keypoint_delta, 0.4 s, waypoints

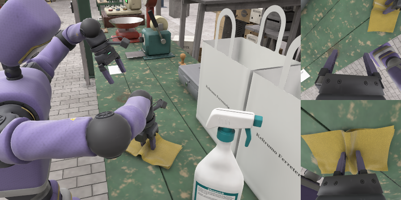R -18 494 595, 9 98 17, 88 0 -47, 25. L -127 334 785, 40 92 -3, -47 18 -86, 66. Camera 509, -1 49 87, 100 2 0

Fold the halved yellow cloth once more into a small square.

R499504500513499493489499506 L500500500
